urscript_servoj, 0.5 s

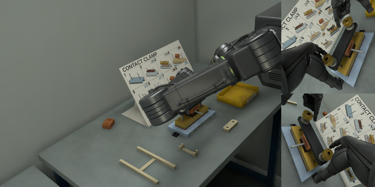R joints 54 46 -85 119 28 -59 54, 448 -81 131, 0 0 -100, 87 49 0, 57, tips 13 -8 104, 13 87 104, 5 36 62, -8 34 55, -18 33 50. L joints 57 45 -89 119 29 -58 55, 445 77 132, 0 0 -100, -86 51 0, 56, tips 12 8 104, 13 -86 105, 5 -37 62, -8 -34 56, -18 -33 50. Torso joints 873. Base. Camera -259 972 832, 64 -60 -48, -72 -68 -11
servoj([0.9465, 0.7945, -1.4891, 2.0684, 0.4964, -1.0264, 0.9467]) # right
rq_move(75) # right
set_thumb([0.013, -0.008, 0.104]) # right
set_index([0.013, 0.087, 0.104]) # right
set_middle([0.005, 0.036, 0.062]) # right
set_ring([-0.008, 0.034, 0.055]) # right
set_little([-0.018, 0.033, 0.050]) # right
servoj([0.9961, 0.7920, -1.5470, 2.0714, 0.5056, -1.0056, 0.9654]) # left
rq_move(77) # left
set_thumb([0.012, 0.008, 0.104]) # left
set_index([0.013, -0.086, 0.105]) # left
set_middle([0.005, -0.037, 0.062]) # left
set_ring([-0.008, -0.034, 0.056]) # left
set_little([-0.018, -0.033, 0.050]) # left
set_torso([0.873])
set_base([0.000, 0.000, 0.0000])

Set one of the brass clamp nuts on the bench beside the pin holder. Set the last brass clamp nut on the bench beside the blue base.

rq_move(74) # right
set_thumb([0.013, -0.007, 0.104]) # right
set_index([0.013, 0.088, 0.105]) # right
set_little([-0.018, 0.033, 0.049]) # right
servoj([1.0002, 0.7817, -1.5433, 2.0554, 0.5121, -1.0024, 0.9609]) # left
rq_move(76) # left
set_thumb([0.013, 0.007, 0.104]) # left
set_index([0.012, -0.087, 0.105]) # left
set_little([-0.017, -0.033, 0.050]) # left
set_base([0.000, 0.000, 0.0004])
